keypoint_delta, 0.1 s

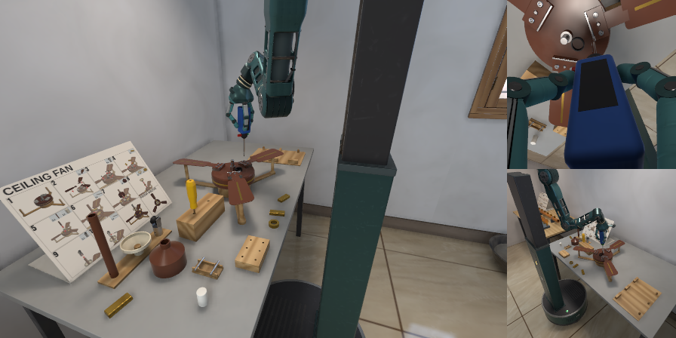R -51 229 950, 1 100 -1, 99 -1 -17, 39, tips 0 -24 151, 31 18 154, -20 12 156. Base. Camera 1249, -1 41 91, 100 3 0

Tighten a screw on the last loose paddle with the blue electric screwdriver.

R479502453519501497488500500t500521489i463479480m511494496 B500500500
